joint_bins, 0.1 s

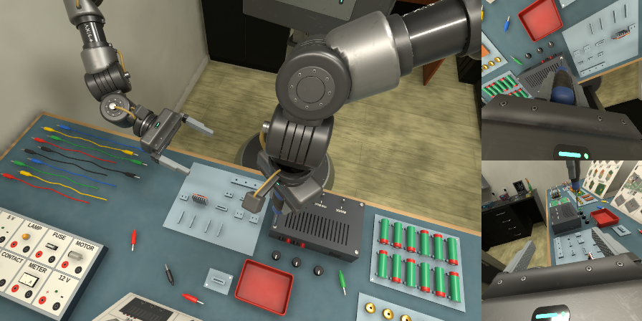R joints 81 39 -123 91 12 40 -113, 513 -85 164, -11 96 -26, 99 11 0, 110. L joints 115 14 -126 94 -59 22 -38, 556 153 225, 0 0 -100, -45 -89 0, 29. Torso joints 779. Base. Camera 777 200 719, -45 -28 -85, -50 86 -2

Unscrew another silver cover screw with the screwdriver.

128 128 128 128 128 128 128 255 127 129 130 128 126 127 89 0 128 128 128 128
